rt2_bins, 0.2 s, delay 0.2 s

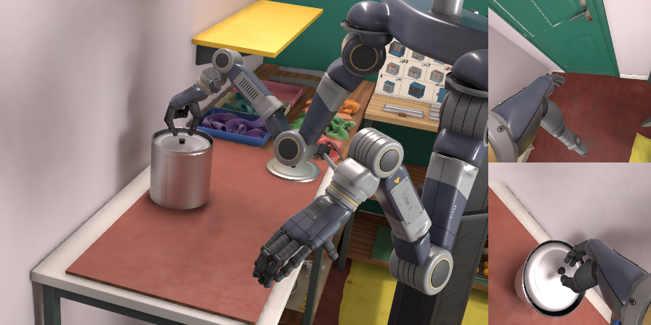R 441 -507 217, -3 -2 -100, 94 -33 -2, 26, tips 15 26 124, 23 67 125, 6 67 125, -10 41 64, -22 39 59. L 455 301 302, 0 0 -100, -98 -19 0, 96, tips 15 29 113, 21 -123 113, 4 -123 114, -13 -124 111, -29 -119 91. Base. Camera 896 1106 910, -34 -84 -42, -94 33 9

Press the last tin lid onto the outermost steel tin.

0 120 126 131 130 124 125 186 128 128 128 128 128 128 128 128 128 128 127 129 128 128 128 128 128 128 128 128 128 0 128 128 128 128 128 128 128 128 128 128 128 128 128 128 128 128 128 128
